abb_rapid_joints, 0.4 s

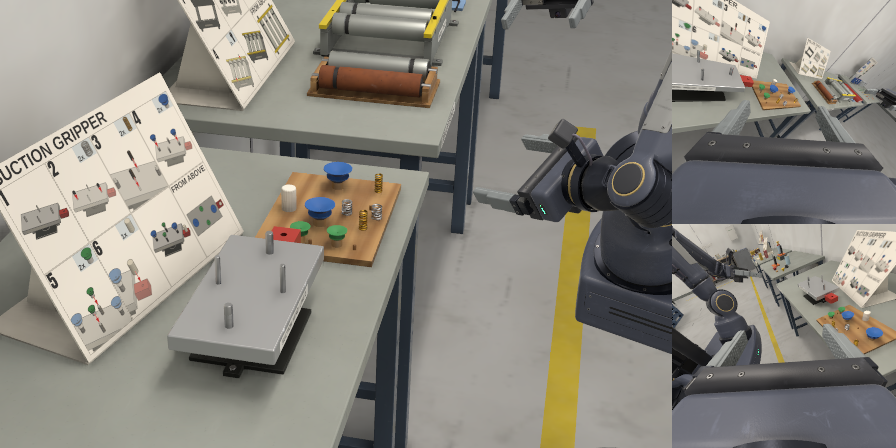R joints 18 18 4 102 48 89 68, 393 -135 320, -13 95 -27, 98 8 -20, 110. L joints 51 -22 -46 136 51 87 66, 204 353 291, 92 -30 -25, -17 -89 42, 96. Torso joints 524. Camera -351 1575 951, 49 -72 -49, -82 -57 1
T_ROB_R: MoveAbsJ [17.6,17.7,3.7,101.9,47.5,89.4,68.4], vmax, fine, tool0;
T_ROB_R: g_MoveTo 110.0;
T_ROB_L: MoveAbsJ [51.5,-22.4,-45.9,136.0,50.7,87.1,65.6], vmax, fine, tool0;
T_ROB_L: g_MoveTo 96.0;
Set_torso [523.6];

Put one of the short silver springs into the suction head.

T_ROB_R: MoveAbsJ [17.5,17.7,3.7,101.9,47.6,89.3,68.5], vmax, fine, tool0;
T_ROB_L: MoveAbsJ [48.9,-26.3,-29.0,145.4,61.1,67.8,65.8], vmax, fine, tool0;
T_ROB_L: g_MoveTo 32.2;
